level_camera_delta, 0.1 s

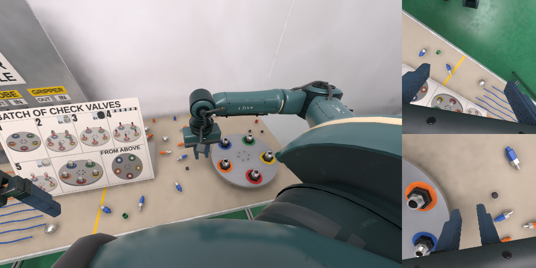R 2 429 331, 0 100 0, -98 0 -21, 24. L -295 265 59, 0 100 0, -83 0 -56, 110. Base. Head -34 45. Camera 531, 0 70 71, 100 0 0

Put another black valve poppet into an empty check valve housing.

R472519502500500500500 L500500500
